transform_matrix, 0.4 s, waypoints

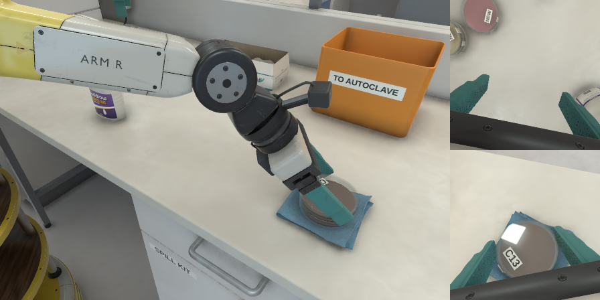R 972 -293 940, 65 -10 -75, -16 -99 0, 88. L 633 290 1098, 0 0 -100, 0 -100 0, 110. Camera 750 -605 1286, 13 78 -61, 99 -17 -1
right matrix: 0.741 -0.156 0.654 0.972 -0.120 -0.988 -0.100 -0.293 0.661 -0.005 -0.750 0.940; gripper: 0.088
left matrix: 1.000 0.000 -0.001 0.633 0.000 -1.000 0.000 0.290 -0.001 0.000 -1.000 1.098; gripper: 0.110

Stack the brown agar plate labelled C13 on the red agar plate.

right matrix: 0.742 -0.154 0.652 0.971 -0.119 -0.988 -0.099 -0.293 0.660 -0.004 -0.752 0.939; gripper: 0.110
